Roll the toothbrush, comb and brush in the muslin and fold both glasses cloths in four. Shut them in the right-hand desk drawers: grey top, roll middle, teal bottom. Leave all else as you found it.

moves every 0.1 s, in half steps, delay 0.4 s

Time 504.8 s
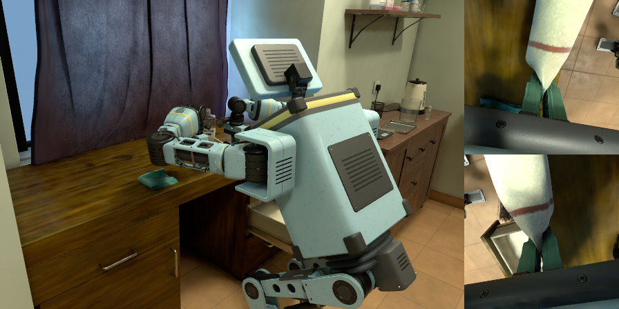C521 R511647642499600499432500574005e586601657 L469646603500600500568500426005e448604530

B497497496
B497498496
B498498497
B498498498
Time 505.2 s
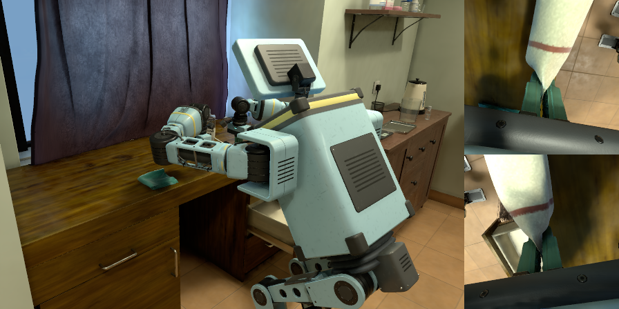C521 R515647643499600499433500574005e590601656 L472647605500600500567500425005e451604531

B498498498
B498499498
B499499498
hold
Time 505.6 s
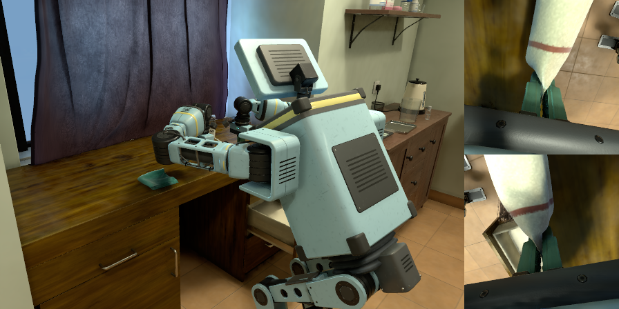C521 R517647643499600499434500575005e592601656 L474647606500600500566500425005e452604533

B499499499
hold
hold
hold
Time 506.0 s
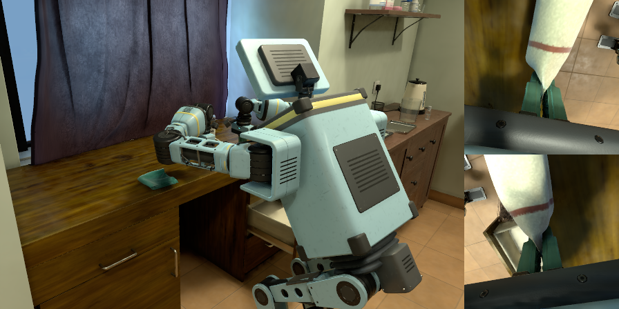C521 R518647644499600499434500575005e594601656 L475647606500600500566500425005e453604533

B500500499
B499499499
B498498498
B498498498
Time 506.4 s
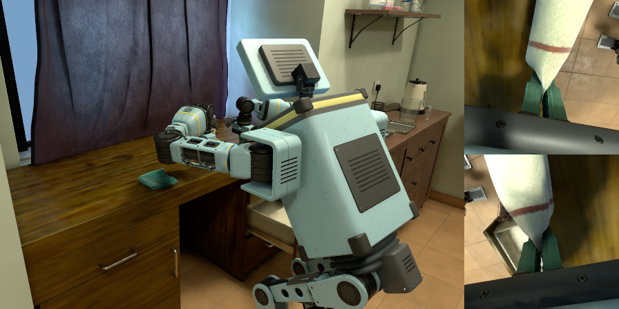C521 R519647644499600499434500575005e594601656 L476647606500600500566500425005e453604533

B498498497
B498498497
B498498497
B497498497
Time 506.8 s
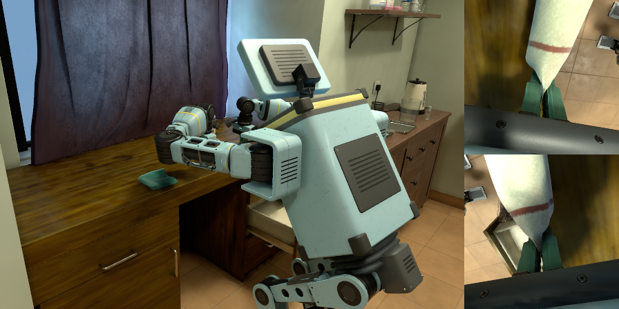C521 R520647644499600499435500576005e596601656 L477646607500600500565500424005e454604534

B497498496
B497497496
B497497496
B496497495
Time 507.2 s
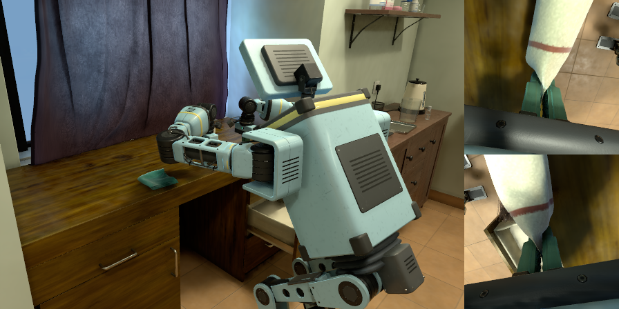C521 R523647644499600499435500576005e598601656 L479647607500600500565500424005e455604535

B496497495
B496496495
B496496495
B496496495
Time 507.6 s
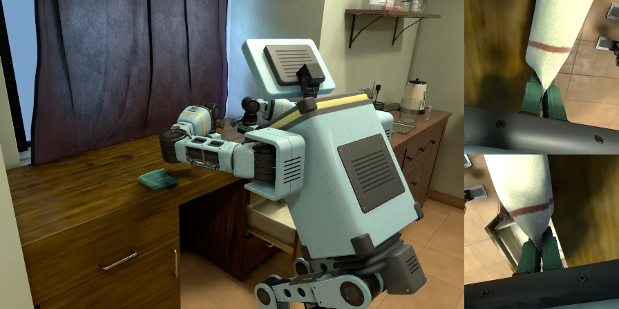C521 R526647645499600499436500577005e602601655 L482647609500600500564500423005e458604536

B496497495
B496497495
B496496495
B496496495
